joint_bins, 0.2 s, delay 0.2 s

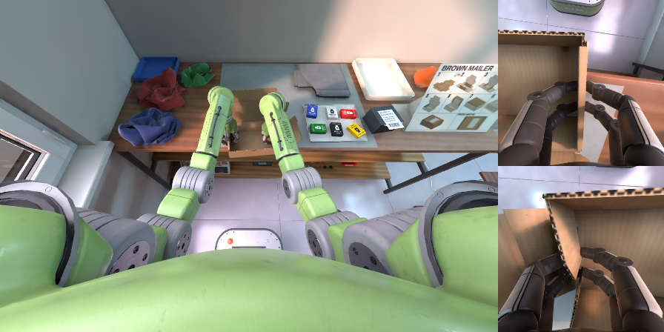R joints -13 12 39 50 33 -120 -43, 586 -116 15, 8 -13 -99, -10 99 -14, 0, tips 19 -9 144, 18 6 142, -18 7 143, -18 -7 143. L joints -12 10 43 51 49 -132 -24, 563 96 40, 0 0 -100, -10 100 0, 3, tips 18 10 144, 18 -9 144, -18 -9 143, -18 10 144. Torso joints 699. Base. Head 0 64. Camera 96 0 724, 44 0 -90, 0 -100 0

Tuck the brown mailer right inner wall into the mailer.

128 129 128 128 128 128 128 1 128 128 128 128 128 129 128 128 128 128 128 129 128 129 126 128 127 130 127 0 128 128 128 128 128 128 128 128 128 128 128 128 128 128 128 128 128 128
